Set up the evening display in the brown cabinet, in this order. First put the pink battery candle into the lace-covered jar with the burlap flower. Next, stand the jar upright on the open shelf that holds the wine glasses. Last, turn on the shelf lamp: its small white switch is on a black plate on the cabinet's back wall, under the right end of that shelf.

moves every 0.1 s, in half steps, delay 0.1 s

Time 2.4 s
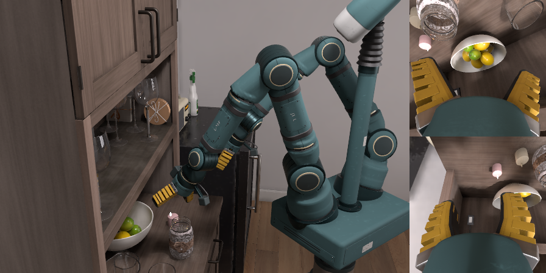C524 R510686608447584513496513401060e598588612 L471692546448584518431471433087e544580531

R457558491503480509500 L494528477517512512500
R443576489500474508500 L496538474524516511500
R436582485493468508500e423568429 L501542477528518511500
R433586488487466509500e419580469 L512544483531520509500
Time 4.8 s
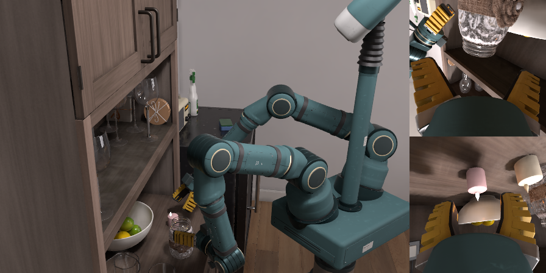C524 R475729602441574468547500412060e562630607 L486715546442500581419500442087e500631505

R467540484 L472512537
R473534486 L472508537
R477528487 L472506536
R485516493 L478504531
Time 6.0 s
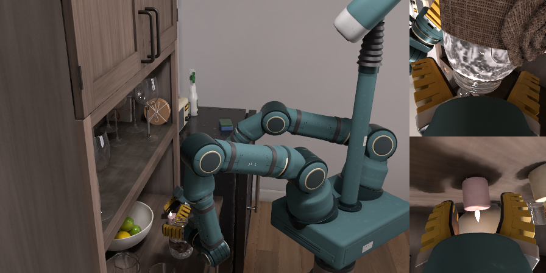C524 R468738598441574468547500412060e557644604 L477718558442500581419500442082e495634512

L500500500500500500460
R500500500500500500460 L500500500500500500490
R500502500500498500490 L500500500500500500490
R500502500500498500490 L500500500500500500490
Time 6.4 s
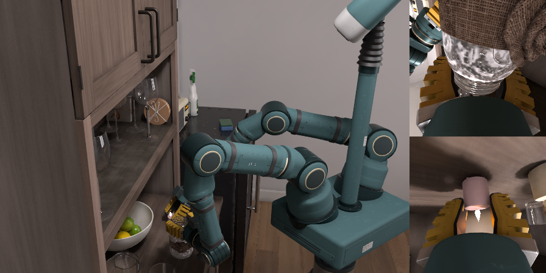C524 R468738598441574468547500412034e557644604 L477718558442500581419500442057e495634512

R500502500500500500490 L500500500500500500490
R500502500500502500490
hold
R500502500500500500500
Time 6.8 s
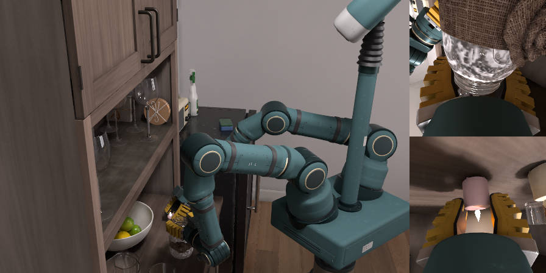C524 R468738598441574468547500412034e557644604 L477718558442500581419500442057e495634512

hold
hold
hold
hold
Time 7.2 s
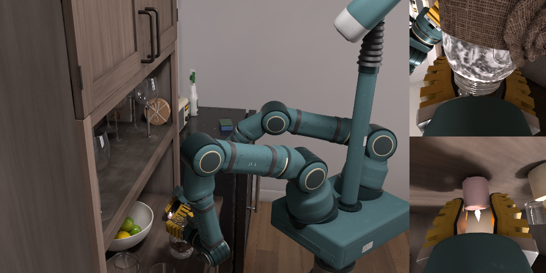C524 R468738598441574468548500412033e557644604 L477718558442500581419500442057e495634512

hold
R504484501499500502500 L501480498496500505500
R508462502499500504500 L499456496493502510500
R516432496495500509500 L499440496488502517500
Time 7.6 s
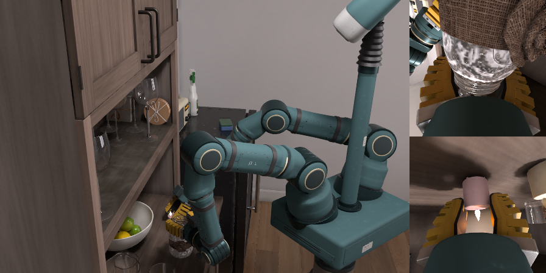C524 R468736598440574468548500412033e557643604 L477715558442500581419497442057e496633512

R526418485492498514500e528424519 L502438494487502523500
R532414470487498521500e531422514 L500448492483504528500
R537420455486498525500e533428495 L499458489480504532500
R537420447486498527500e533434481 L499462489480504532500
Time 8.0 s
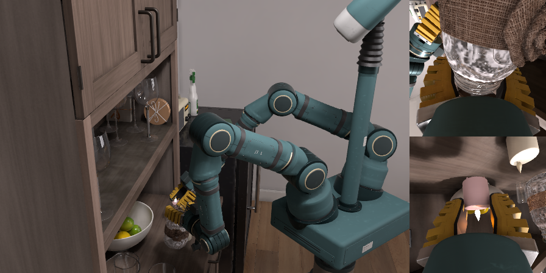C524 R474720594432564463548500412033e563628608 L477704556444500583419477446057e501620514

R539422447484498526500e532440472 L499462489480504532500
R539420447483498528500 L499462489480504532500
R540420445483498528500 L499462489479504533500
R540422445485498529500 L500464487480504532500
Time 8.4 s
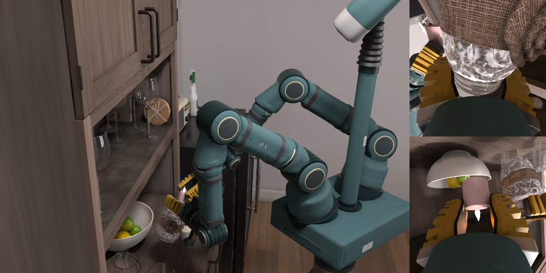C524 R482703583422545456549500413033e570615603 L477696554446499584426451453057e506613515

R540420445485498529500 L498464487480504532500
R538422445483498528500e533462473 L499466489482502530500
R538422445483500528500 L499470489483502528500
R531430447484500526500 L500478492488502519500
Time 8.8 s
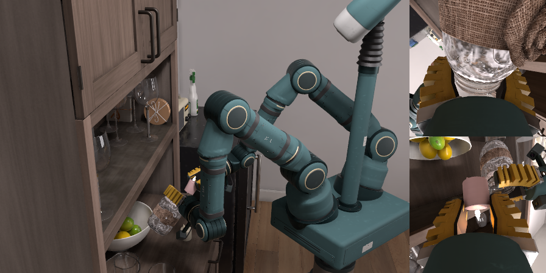C524 R491687571416523451550500413033e577605598 L477689552448499586439430463057e511606517

R521436446486498527500 L500482494492502514500
R499460449487498523500 L501492498496500507500
R478482456488498519500 L498498499497500503500
R471500466492498514500 L498500499
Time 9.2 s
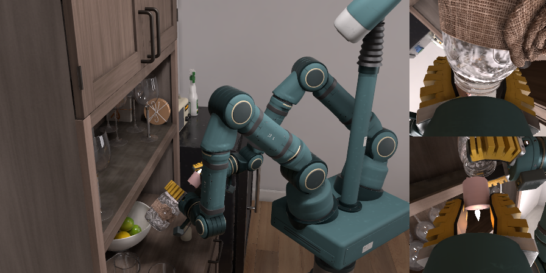C524 R493675560414503450550500414033e580602593 L477686550449500586445424467057e514603517

R473506479496500507500
R486504490499500504500
R495502496499500502500
R500500500
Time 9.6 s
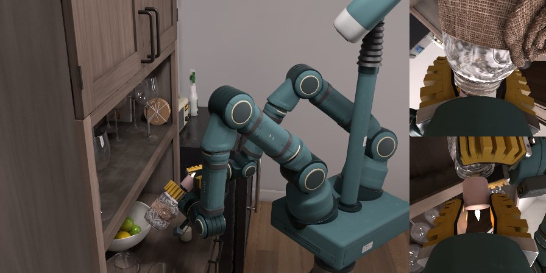C524 R488676556414496449551500414033e576607591 L476686550449500586444423467057e514603517

hold
R500502500
R493508496
R483516488e488518486
R477522487
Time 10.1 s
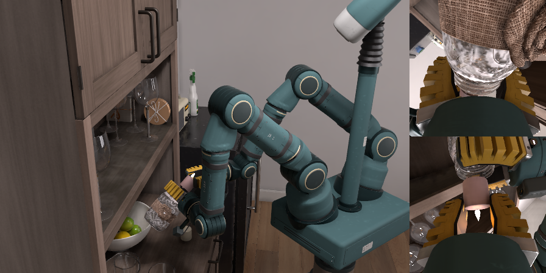C524 R488677556414496449551500414033e576608591 L476686550449500586444424467057e514603517

R479522487
R483520488
R484516491500500500519
R490510493
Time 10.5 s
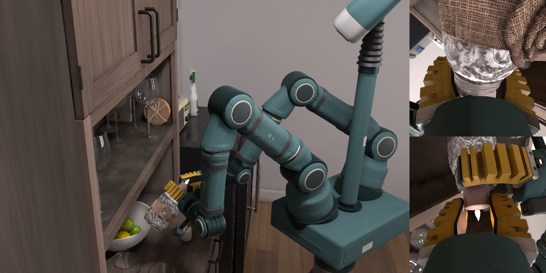C524 R483681553414496449551500414033e572613588 L476686550449500586444424467057e514603517

hold
R502500501
hold
hold
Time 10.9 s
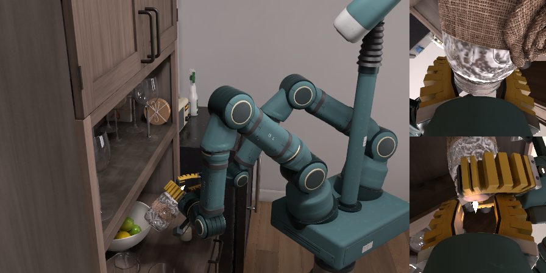C524 R482682552414496449551500414048e571615588 L476686550449500586444424467057e514603517

hold
hold
R518494510
R535486521 L500496500
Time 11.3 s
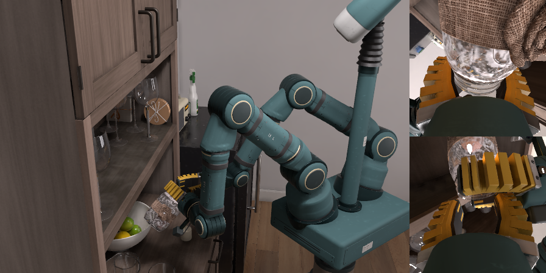C524 R482682553414496449551500414047e571615588 L476686550449500586444424467057e514603517

R551480539 L500480500503500497500
R561478554e527458527 L501460498506500487500
R561484569e526462533 L503436497510500480500
R556488578e523470542 L502420494514500475500
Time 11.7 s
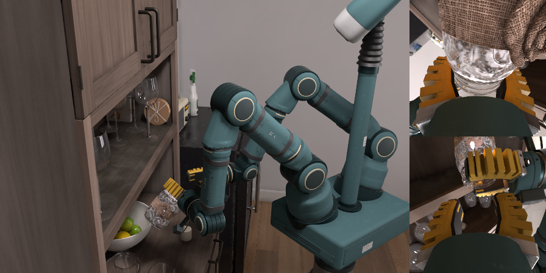C524 R492679560414497449551500414047e576608592 L476682550449500586441427466057e517600519

R550496582e516478549 L502410494517500472500
R547498585e516482551 L499406496519500470500
R546498583e514484550 L501406496519500470500
R545498585e514488550 L500406494519500470500
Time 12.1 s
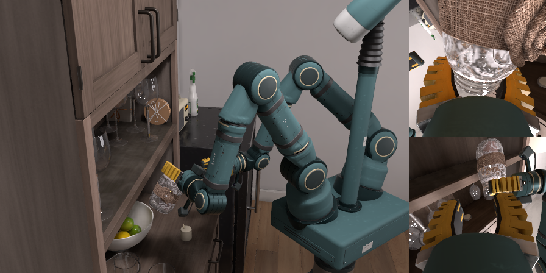C524 R503678577414497449551500414047e580602601 L476664549449500586428445458057e532587524

R545498587 L500402494518500468500
R543500584 L499408496518500470500
R545498587 L495408494519500470500
R545498585e516492549 L493416496519500470500
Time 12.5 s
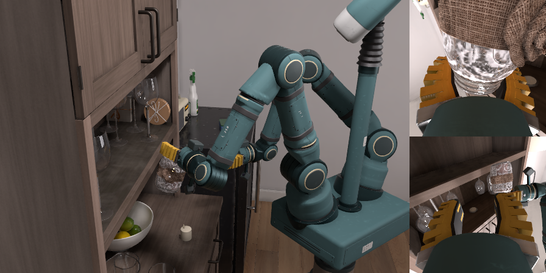C524 R512677594414497449551500414047e583600612 L476645548449501586418470452057e549579531

R544498582e518494545 L482428499520500468500
R544498582e519496548 L468440503518498470500
R543498580e521498548 L440454511512490481500
R539498572e519500541 L418466517506482494500
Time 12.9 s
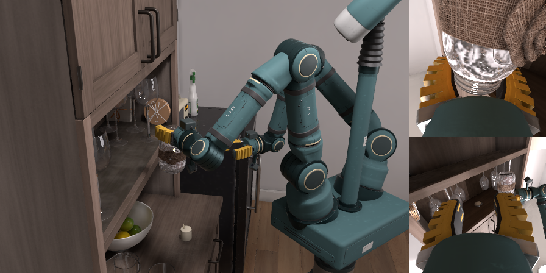C524 R522677612414497449551500414047e587599623 L473629547449500586414495450057e557576534

R529500555e513500531 L401488522502478499500
R518500537 L397506523500478500500
R509500519 L395514522500480500500
L401516522500482500500
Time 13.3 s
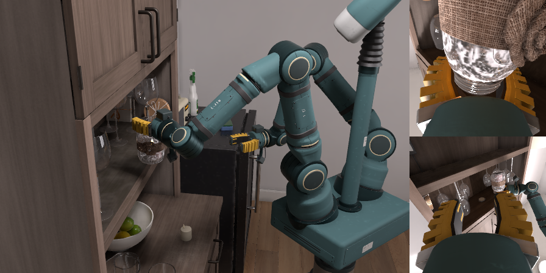C524 R528677624414496449551500414047e590598630 L453626552439500579421499439057e550578533

L413518519500482500500
L430518516498486499500
L453522511498490499500
L475526507500494500500
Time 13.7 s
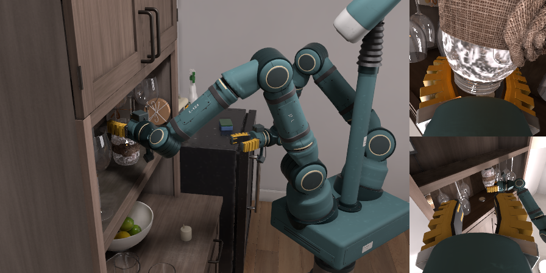C524 R529677625414496449551500414047e590599630 L437629556431499572428500431057e539582530

L491528501
L498526499
L500516500
hold
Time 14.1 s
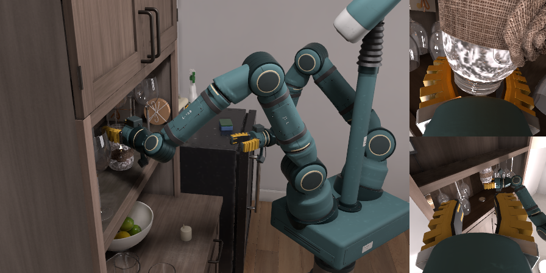C524 R529677625414496449551500414047e590599630 L432634557429499570430499429057e534585530

L500502500499500498500
hold
hold
L500498500500500500500
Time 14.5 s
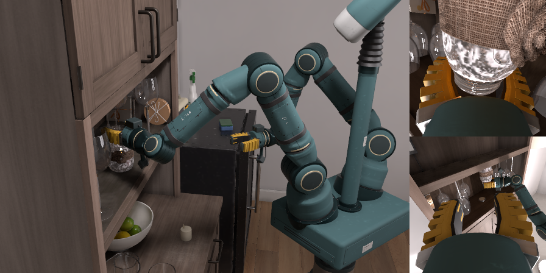C524 R529677625414496449551500414047e590599630 L431635557429500570430500429057e534585530

hold
hold
hold
L500500500500500500527
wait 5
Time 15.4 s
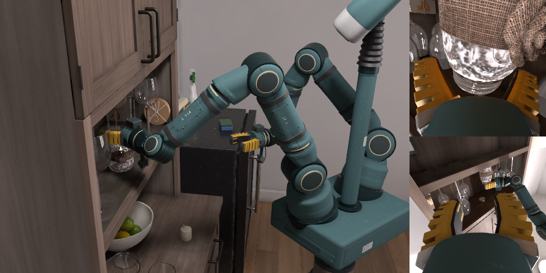C524 R529677625414496449551500414047e590599630 L431635557429500570430500429087e534585530

L502500499
L515500486
L532500470
L552500451
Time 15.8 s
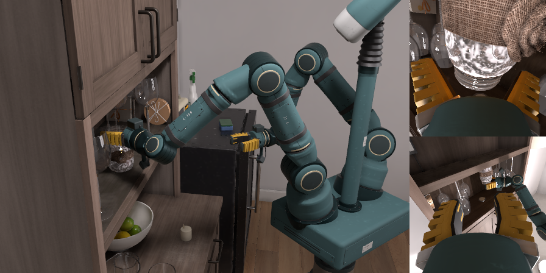C524 R529677625414496449551500414047e590599630 L433635555429500570430500429087e535584530

L569502439499502502500
L580522451494508505500
L588548470489516507500
L585566497489522509500
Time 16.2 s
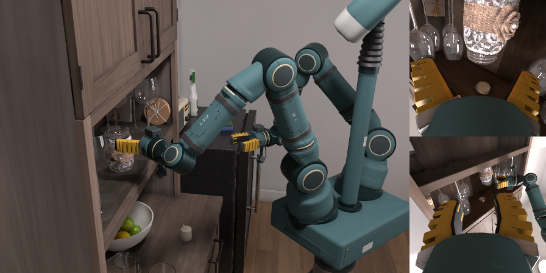C524 R529677625414496449551500414047e590599630 L448638545431501572428496431087e542582530

L583574515491526510460
L582576527493526508460
L581576537498524508460
L573576547504522507500
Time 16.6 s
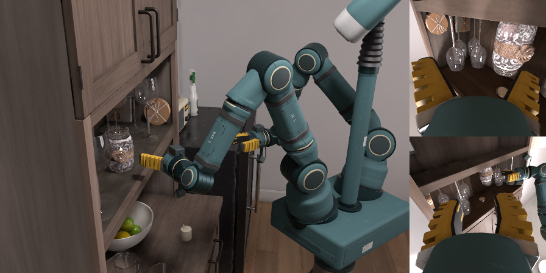C524 R529677625414496449551500414047e590599630 L466653548444501583418488444081e539583528

L564578557507518504460
L546580568508512500460
L527580577509506497460
R499500502 L503580580508500494460
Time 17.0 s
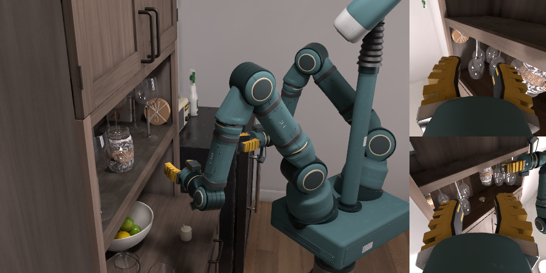C524 R529677625414496449551500414047e590599630 L477667558452496588413488452049e528590525

L486582581505494491461e419566498
L472576579500488492500
L463574579497484491500
L455570578497482491500
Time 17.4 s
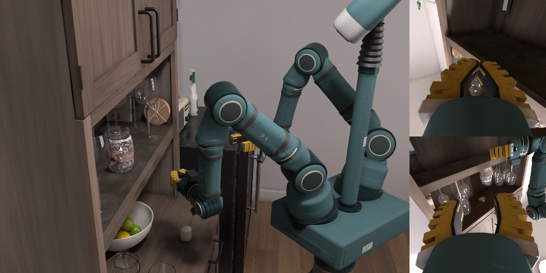C524 R529677625414496449551500414047e590599630 L474686577447495585415495447000e511603525

R500500500 L449566577497480491500
L444564581495478490500
L441556583494476492500
L440548582496472493500
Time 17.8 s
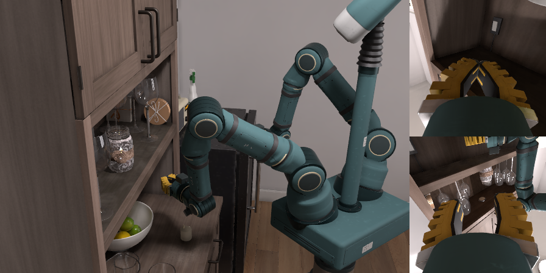C524 R529677625414496449551500414047e590599630 L463700594436501577423499436000e497616533

L436542587496468493500
L435532589495466494500
L435522591495464494500
L440510586497464495500
